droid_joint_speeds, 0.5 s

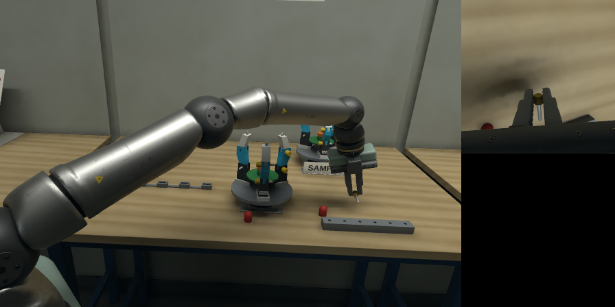R joints -1 67 -31 36 27 66 -57, 810 -128 52, 26 -12 -96, 62 -74 25, 13. Torso joints 461. Base. Camera 19 -498 465, 63 68 -37, 74 -67 3

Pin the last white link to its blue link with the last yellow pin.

[-0.30, -0.37, -0.07, 0.14, -0.11, 0.45, 0.46, 1.00, 0.000, 0.000, 0.000, 0.000]
